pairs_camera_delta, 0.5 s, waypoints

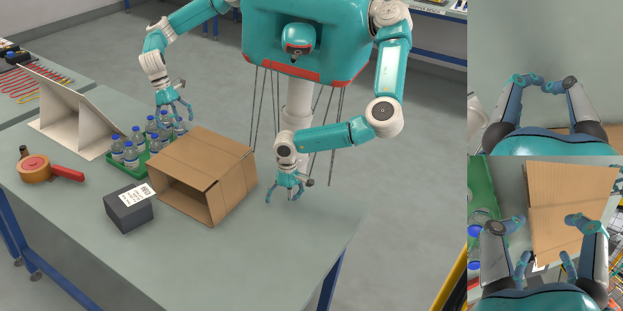R -192 -113 1387, 32 87 36, 11 35 -93, 80, tips 0 -47 123, 46 0 123, 0 46 123, -47 0 123. L 186 142 1351, 14 82 56, -1 57 -82, 59, tips 0 1 114, 12 0 120, 0 -72 122, -73 0 121. Base. Camera 969, 1 -79 -61

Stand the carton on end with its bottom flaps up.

R: position x=-5 y=-76 z=-52 rotation rx=-4.7 ry=-28.8 rz=-2.7 grip=+1 thumb thumb_x=+0 thumb_y=+0 thumb_z=+0 index index_x=+0 index_y=+0 index_z=+0 middle middle_x=+0 middle_y=+0 middle_z=+0 ring ring_x=+0 ring_y=+0 ring_z=+0 | L: position x=+8 y=-44 z=+25 rotation rx=-12.0 ry=-5.3 rz=+6.7 grip=+1 thumb thumb_x=+0 thumb_y=+26 thumb_z=+9 index index_x=+15 index_y=+0 index_z=+4 middle middle_x=+0 middle_y=+26 middle_z=+2 ring ring_x=+28 ring_y=+0 ring_z=+2 | base forward=+0 left=+0 turn_left=+0.0
